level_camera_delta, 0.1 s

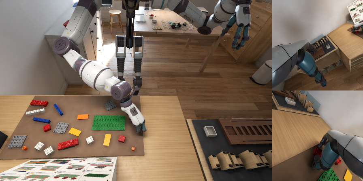R 45 728 365, 3 100 -4, 59 -5 -81, 20, tips 24 30 133, 25 86 135, 9 55 93. L 552 337 721, 0 100 0, -6 0 100, 119, tips 21 13 152, 30 -130 154, 6 -130 154. Base. Camera 748, 4 74 67, 100 -6 0

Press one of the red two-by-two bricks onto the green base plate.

R499487500500500500499t500500500i500500500m500500500 L500500500 B500500500
